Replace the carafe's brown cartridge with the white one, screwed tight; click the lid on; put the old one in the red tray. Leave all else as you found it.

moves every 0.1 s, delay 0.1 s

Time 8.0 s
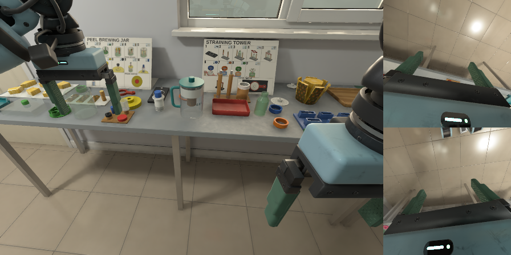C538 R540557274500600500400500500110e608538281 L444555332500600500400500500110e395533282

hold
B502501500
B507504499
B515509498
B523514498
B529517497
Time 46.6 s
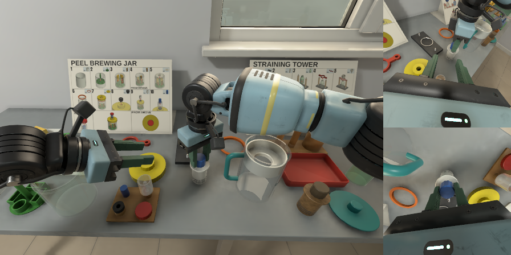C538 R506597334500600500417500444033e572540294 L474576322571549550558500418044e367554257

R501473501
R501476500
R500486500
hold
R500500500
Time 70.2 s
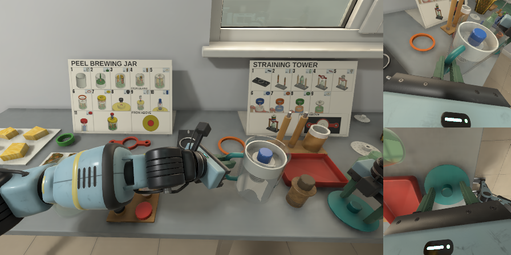C538 R610615308500600500517500401060e642544240 L527593330572548550557500418014e412572287

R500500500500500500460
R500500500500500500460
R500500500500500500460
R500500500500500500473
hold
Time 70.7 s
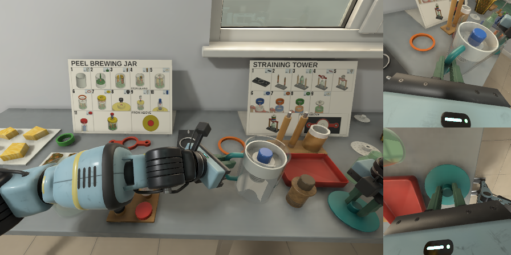C538 R610615308500600500517500401025e642544240 L527593330572548550557500418014e412572287

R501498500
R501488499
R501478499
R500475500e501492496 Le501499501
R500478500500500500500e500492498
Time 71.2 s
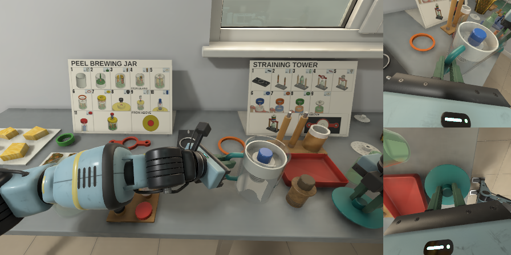C538 R610606308500600500517500401025e642542238 L527593330572548550557500418014e412572287

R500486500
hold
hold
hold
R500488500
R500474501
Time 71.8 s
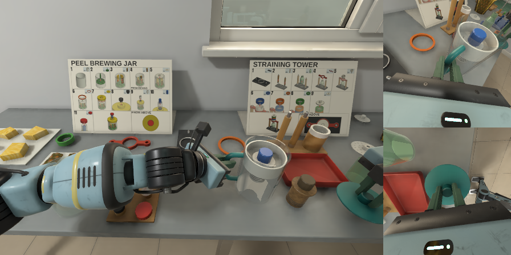C538 R610602308500600500517500401025e642540238 L527593330572548550557500418014e412572287

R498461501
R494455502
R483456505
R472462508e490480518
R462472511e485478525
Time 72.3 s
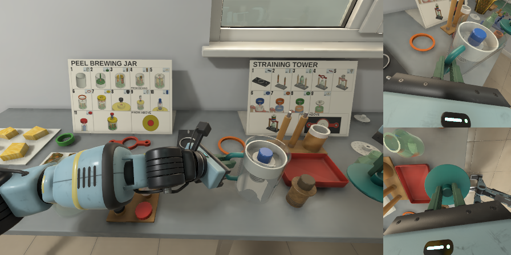C538 R605581310500600500517500401025e639533243 L527593330572548550557500418014e412572287

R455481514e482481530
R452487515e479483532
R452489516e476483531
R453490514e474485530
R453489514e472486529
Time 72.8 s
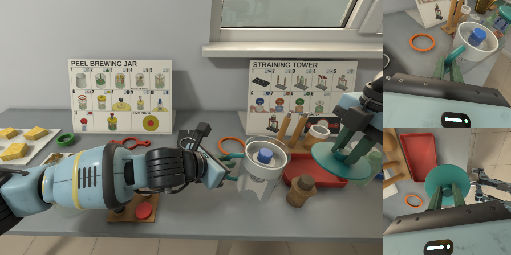C538 R577571318500600500517500401025e627523260 L528593330572548550557500418014e412572287

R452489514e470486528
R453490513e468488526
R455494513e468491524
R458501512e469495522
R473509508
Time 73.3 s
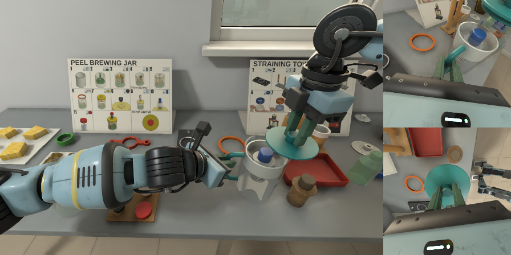C538 R554567325500600500517500401025e609517274 L528593330572548550557500418014e412572287

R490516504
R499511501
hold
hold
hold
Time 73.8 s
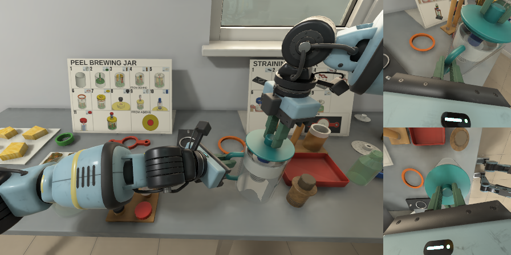C538 R549571326500600500517500401025e607519276 L528592330572548550557500418014e412571287

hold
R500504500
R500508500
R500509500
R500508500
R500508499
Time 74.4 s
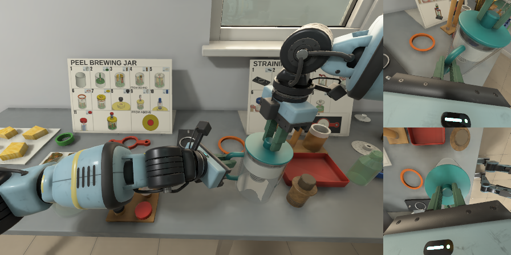C538 R548575326500600500517500401025e607520277 L528592330572548550557499418014e412571287

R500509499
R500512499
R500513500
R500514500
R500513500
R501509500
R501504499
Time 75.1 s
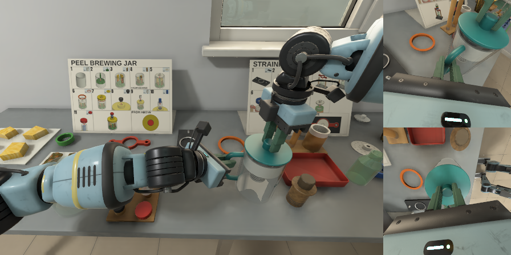C538 R549575326500600500517500401025e608521277 L528593330572548550557500418014e412572288

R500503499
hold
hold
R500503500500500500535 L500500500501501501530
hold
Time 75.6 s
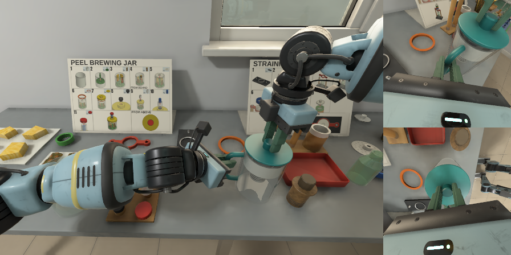C538 R548575326500600500517500401032e608521277 L528592330572548550557500418022e412571287

L500500500500500500500
hold
hold
hold
R500493500500502500500 L496497497
R500481500500506500500 L488493492
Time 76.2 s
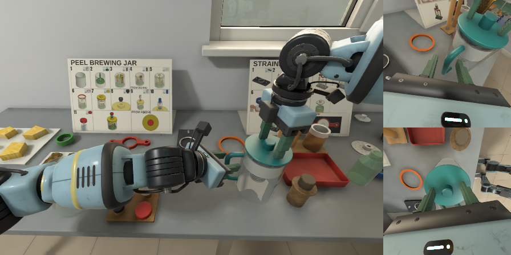C538 R549575326500600500516500401060e608520276 L527592329572548550557500418044e411571287

R507476497500511500500 L481486488
R521481491500517500500 L478480484
R534495485500519501500e527497478 L480474485e479481495
R541512481500517500500 L484469488
R542525481500516500500 L487465491
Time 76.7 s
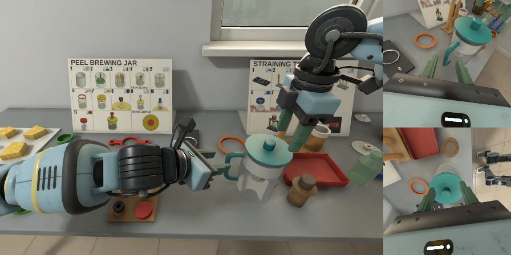C538 R559569321499600501490501401060e618519267 L517582323572548550557500418044e401564285

R539532483499517500500 L488466492
R528533487499515500500 L490468494e492477500
R513530493500510500500 L493474495e494480500
R504520498500506500500 L495483497
R500508500
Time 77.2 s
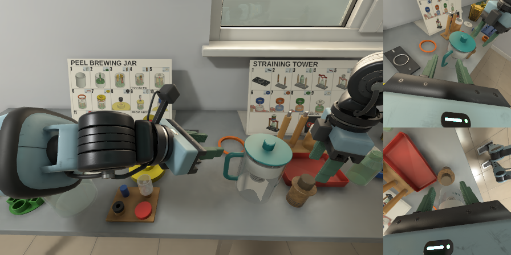C538 R574585314499600500464500407060e628527259 L511564319572548550557500418044e396554284

hold
hold
hold
hold
R500513503
R500526505e497506506
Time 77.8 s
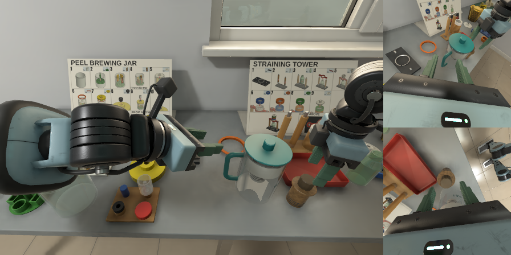C538 R574586315499600501464500407060e628528260 L511564319572548550557500418044e396554284

R500529503
R500524501
R500515500
R500505500
hold
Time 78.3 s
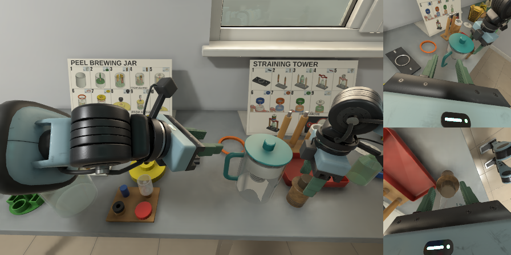C538 R574598316499600500464500407060e628531262 L511564319572548550557500418044e396554284

hold
hold
R500500500500500500460
R500500500500500500460
R500500500500500499460
R500500500500500500460
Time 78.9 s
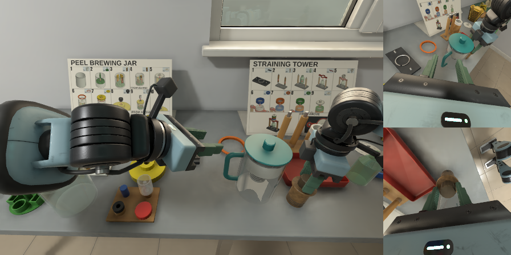C538 R574598316500600500464500407034e628531262 L511564319572548550557500418044e396554284

R500500500500500500500
hold
R500498500
R500487500
R499475500
R499470499
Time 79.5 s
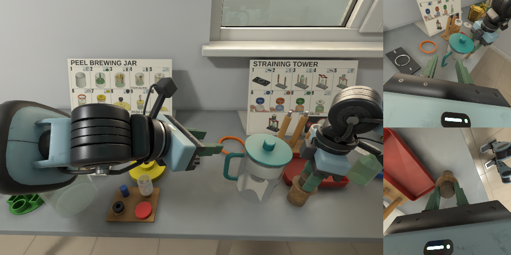C538 R574593316500600500464500407033e628529261 L511564319572548550557500418044e396554284

R499474499
R500485500
R500495500 L500500500
hold
hold
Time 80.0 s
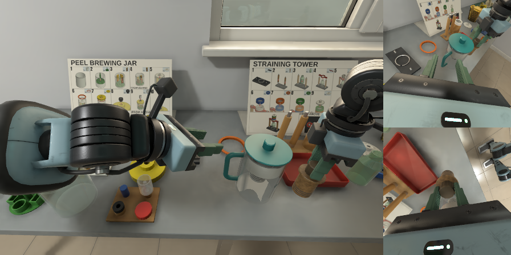C538 R574586315500600500464500407033e628527260 L511564319572548550557500418044e396554284

R508499509
R518498519e498498502
R527497528
R533497534
R536504536
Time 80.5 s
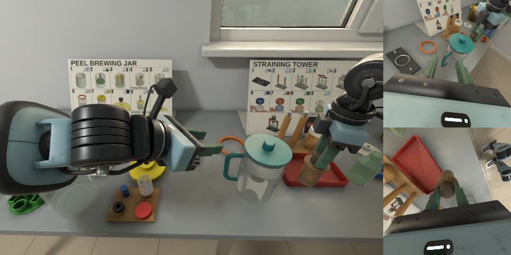C538 R585585327500600500464500407033e626528262 L511565319572548550557500418044e396554284

R533511534
R523521524
R512527513
R505524505
R501517501
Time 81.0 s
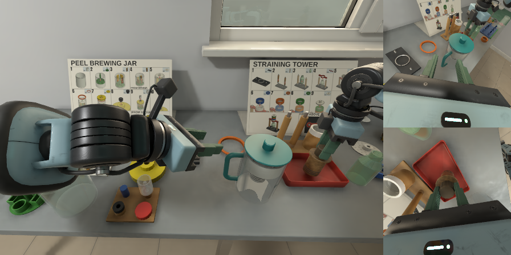C538 R596596338500600500464500407033e624533267 L511565319572548550557500418044e396554284

R500509499
hold
hold
R500501500
R500501500499500500527
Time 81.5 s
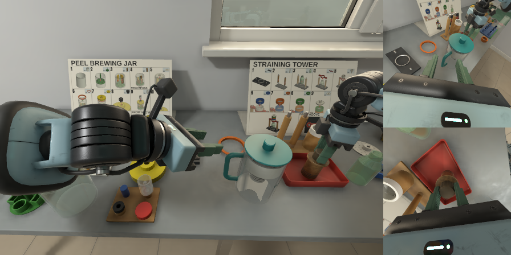C538 R596598338500600501464501407033e624534267 L511565319572548550557500418044e396554284

hold
R500501500
hold
R500498500
R500488500
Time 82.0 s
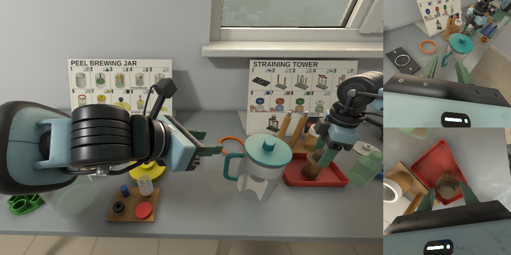C538 R596597338500600500464500407060e624534267 L511565319572548550557500418044e396554284

R500477500e499488498
R500467500e498484498
R499462498e498484497
R497462490
R496466482
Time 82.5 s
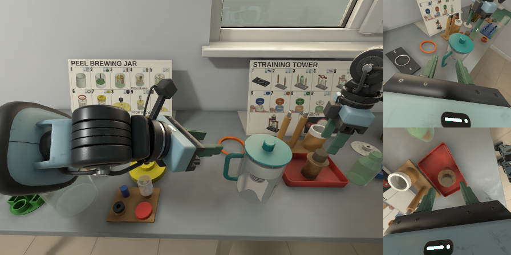C538 R595580336500600500464500407060e624526264 L511565319572548550557500418044e396554284

R493471474
R491478469
R493484472
R495489479
R497494488
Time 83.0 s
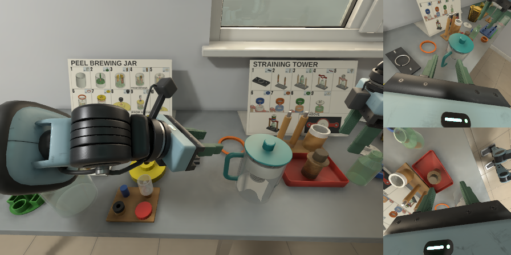C538 R591569322500600501464501407060e630524256 L511564319572548550557500418044e396554284

hold
hold
hold
hold
hold
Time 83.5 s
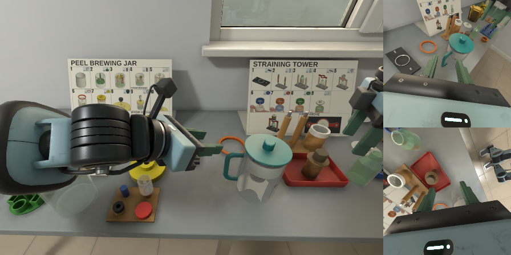C538 R591568321500600500464500407060e630523255 L511564319572548550557500418044e396554284

hold
hold
hold
hold
hold
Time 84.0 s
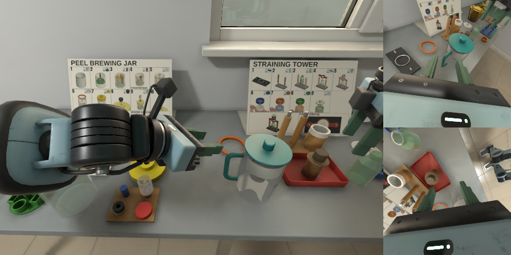C538 R591568321500600500464500407060e630523255 L511564319572548550557500418044e396554284

done
